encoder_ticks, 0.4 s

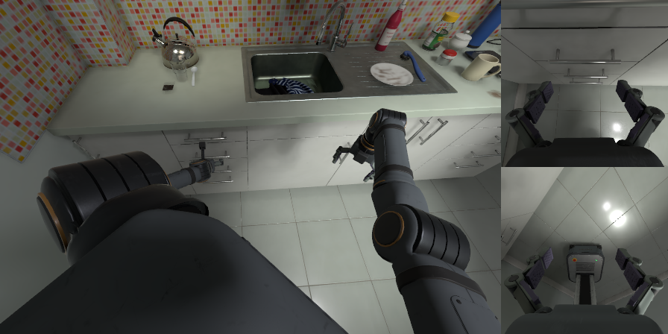R joints 60 -23 25 -11 -87 21, 621 22 837, 0 0 -100, 0 -100 0, 106. L joints -30 41 93 -11 -44 81, 368 538 679, 46 52 -72, 74 -68 -2, 106. Torso joints 701. Camera 107 49 1422, 42 36 -84, 66 -76 0
2733,1784,2328,1919,1059,2288,106,1711,2513,3109,1926,1546,2970,106,701

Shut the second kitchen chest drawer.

done
